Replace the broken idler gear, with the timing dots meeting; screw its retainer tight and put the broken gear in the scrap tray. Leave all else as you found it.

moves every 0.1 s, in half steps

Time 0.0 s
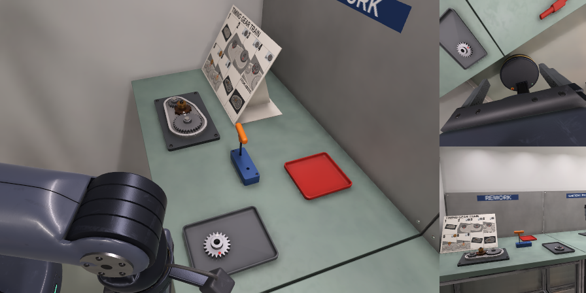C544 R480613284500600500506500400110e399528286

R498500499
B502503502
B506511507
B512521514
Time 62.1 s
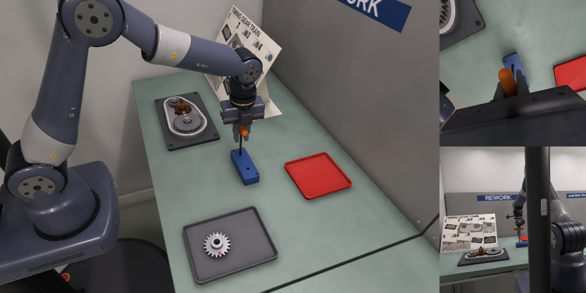C544 R514643406500600500598500522017e447542377

R498512499
R498516499
R498518499
R501518498
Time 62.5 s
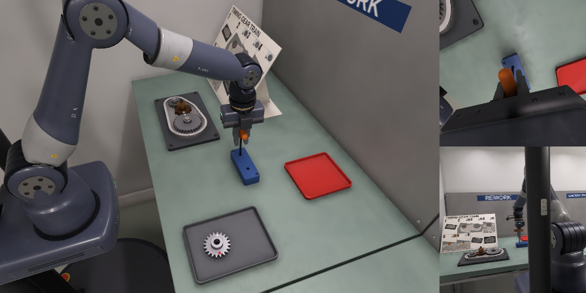C544 R514647406500600500598500522017e448543378

R501514498
R500510500
R498506499
R498504499
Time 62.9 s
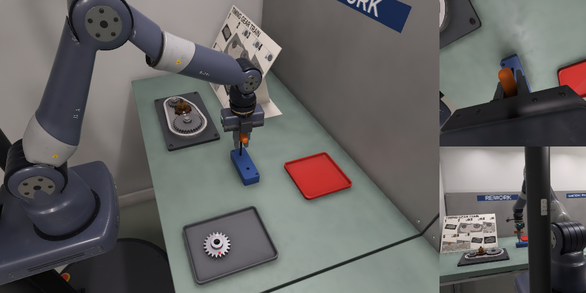C544 R514650406500600500598500522017e449544378

hold
hold
hold
R498498499500500500531
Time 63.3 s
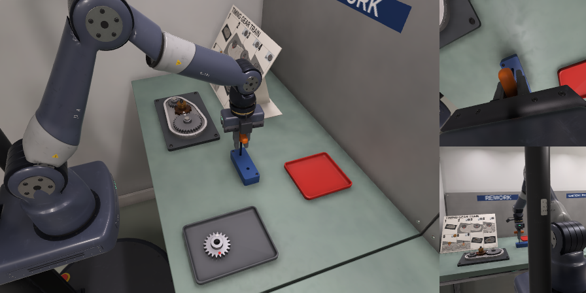C544 R514650406500600500598500522017e450544378

hold
hold
hold
hold
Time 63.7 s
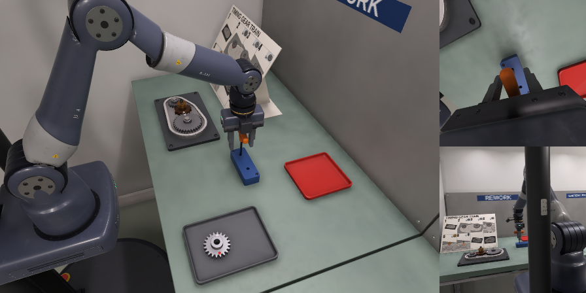C544 R514650406500600500598500522048e449544378

hold
hold
hold
R500494497
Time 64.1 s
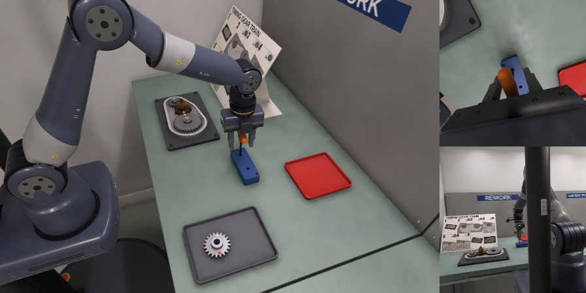C544 R514650406500600500598500522048e449544378

R500484497
R498470499
R498458499
R498442499
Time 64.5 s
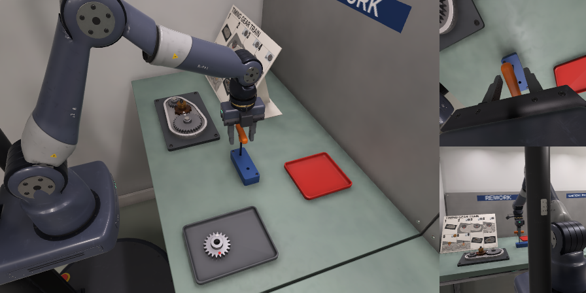C544 R514642406500600500598500522048e447542377

R497432500
R485434514
R470444530
R457472548
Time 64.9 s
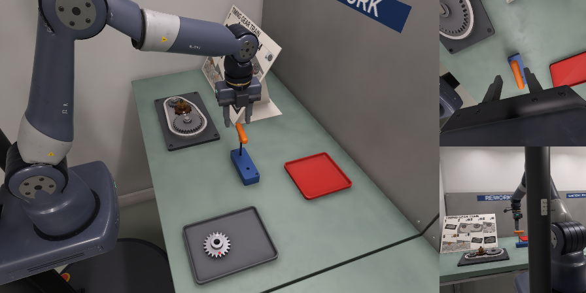C544 R510630411501600500598499522048e441538376

R448498561
R443512565
R443514565
R443514565
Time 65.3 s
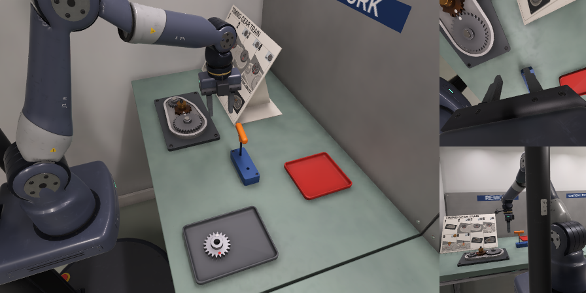C544 R499632424501600500598500522048e436537381

R441512564
R441512564
R444512563
R443514565
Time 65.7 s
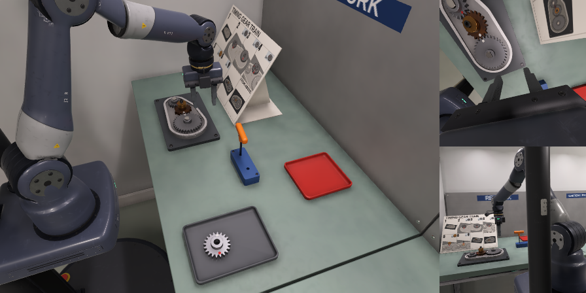C544 R485635440500600499598500522048e431537387

R441514564
R444512563
R443512565
R444512563
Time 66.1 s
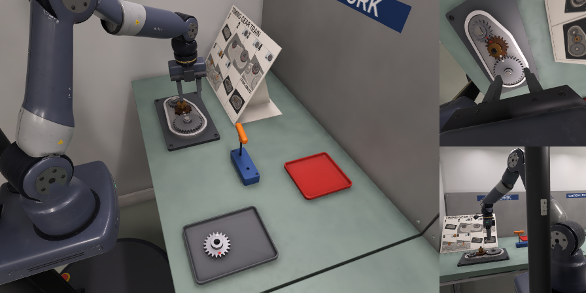C544 R472638455500600499598500522048e428539394

R445514561
R456530550
R468546534
R485550514
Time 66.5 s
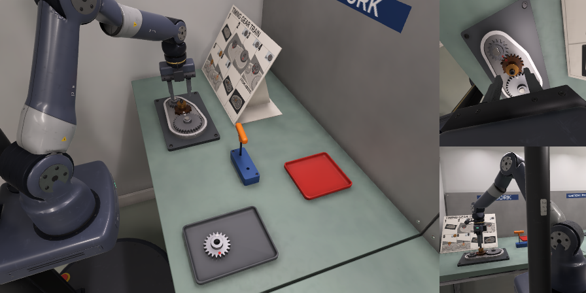C544 R464646465500600499598500522048e426543402

R496544502
R500534497
R501522496
R500510497
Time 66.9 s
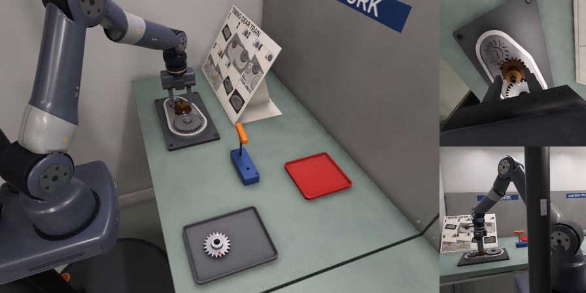C544 R464653465500600500598500522048e428545405

R501502498
hold
hold
hold
R498498499500500500490
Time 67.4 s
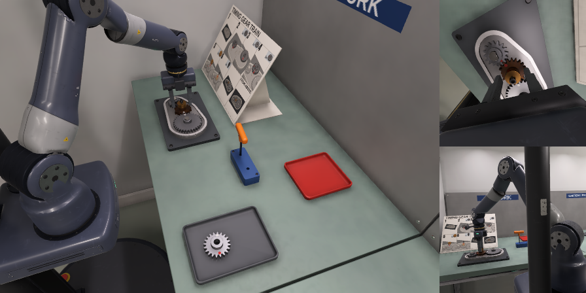C544 R464653465500600500598500522048e428545405

R500498497
hold
hold
R500498497500500500462
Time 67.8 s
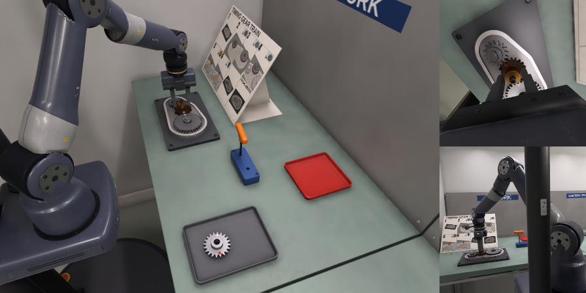C544 R464653464500600500598500522038e428545405

hold
hold
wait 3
R498496499
R498494499
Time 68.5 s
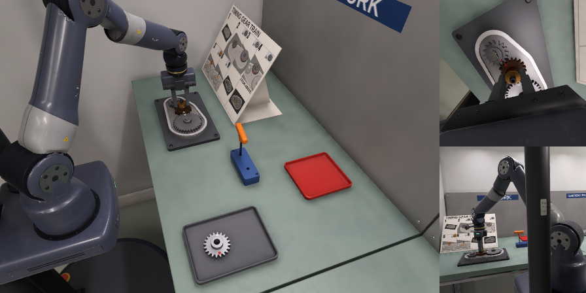C544 R464653464500600499598500522031e428545405

R500490500
R501488498
R500486497
R500486497
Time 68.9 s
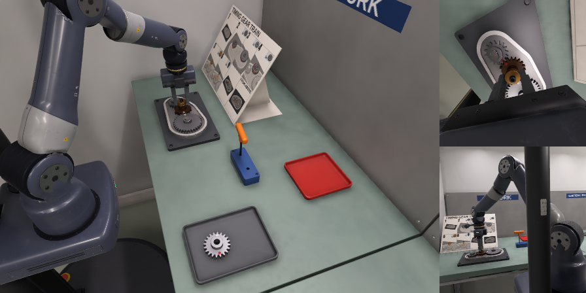C544 R464651465500600500598500522031e428545404

R500486497
R500486497
R500490497
R500494497
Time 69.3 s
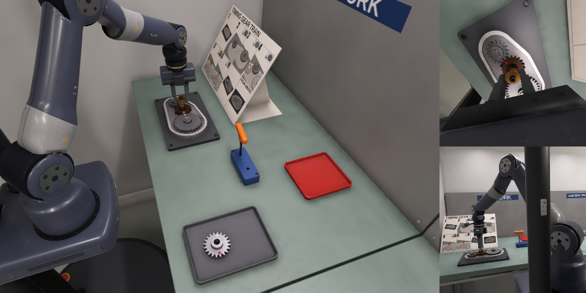C544 R464649464500600500598500522031e427544404

R500496497
hold
hold
R500496493
R502494487
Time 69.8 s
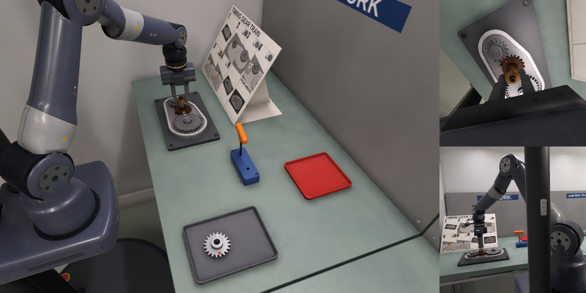C544 R464648464500600499598500522031e427544403

R505492476
R509490464
R514492451
R516496440
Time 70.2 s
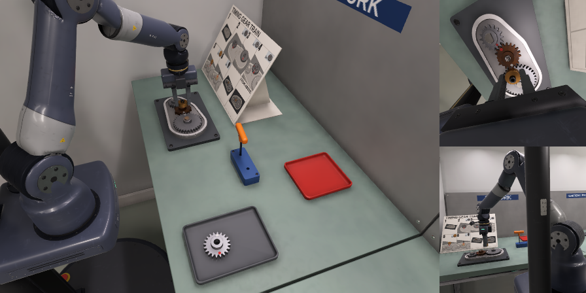C544 R466647457500600500598500522031e427541398

R518500431
R520500428
R521502427
R523502425
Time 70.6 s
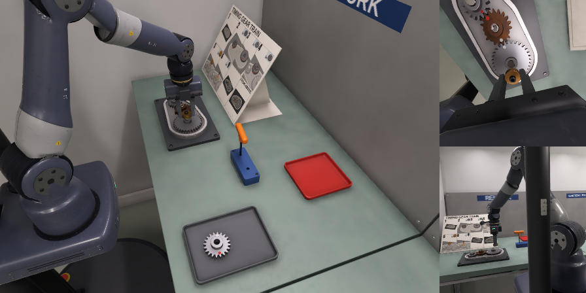C544 R471648442500600500598500522031e428537390

R520502425
R521502424
R521502424
R521502427
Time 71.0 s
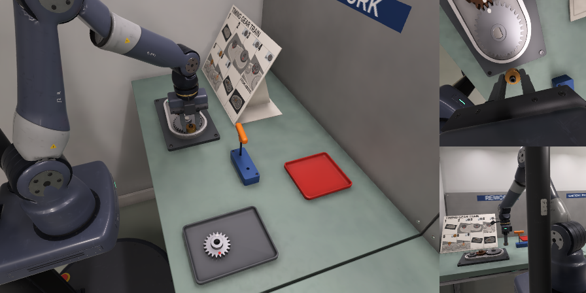C544 R476649424500600500598500522031e428534383

R520504428
R519510430
R515528446
R509546464
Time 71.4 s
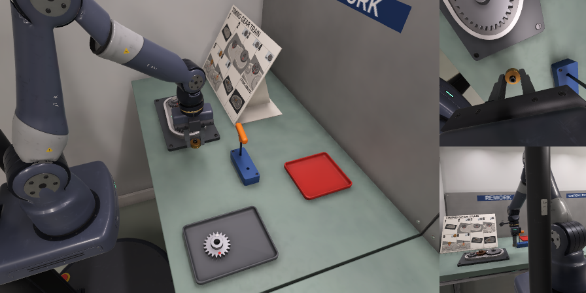C544 R480652411500600500598500522031e430534378

R505548484
R502540494
R501530498
R500522500
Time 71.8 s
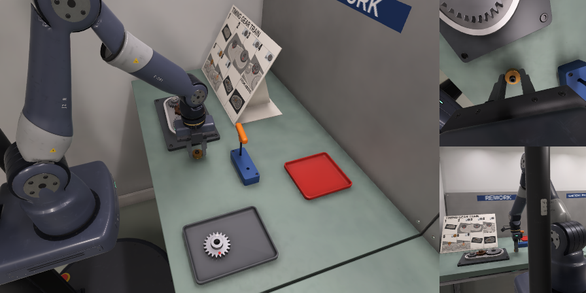C544 R481662409500600499598500522031e436537380

R498516499
R498512499
R500508497
R500504497
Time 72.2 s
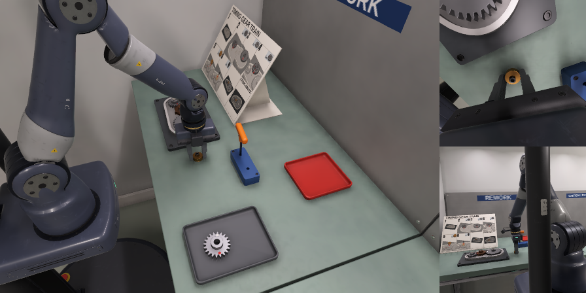C544 R481665409500600500598500522031e438538382

hold
R498500499
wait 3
R500500497500500500515
hold
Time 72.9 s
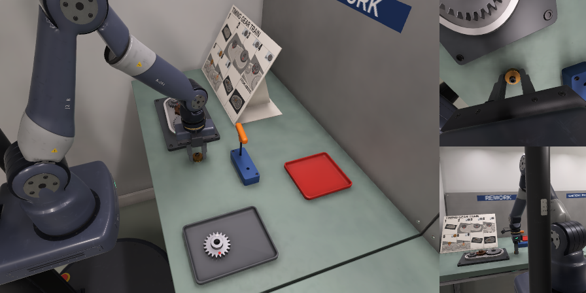C544 R481665409500600500598500522034e438538382

hold
R500498500
hold
hold
hold
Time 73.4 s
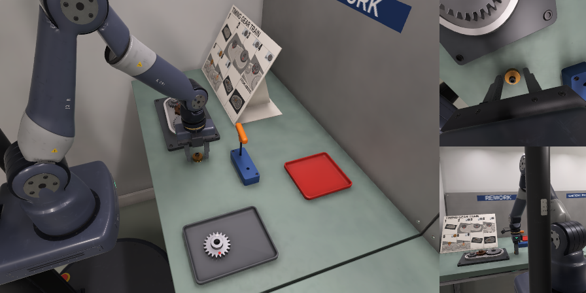C544 R481665409500600499598500522046e438538382

R498494499
R498486499
R500474497
R500462497
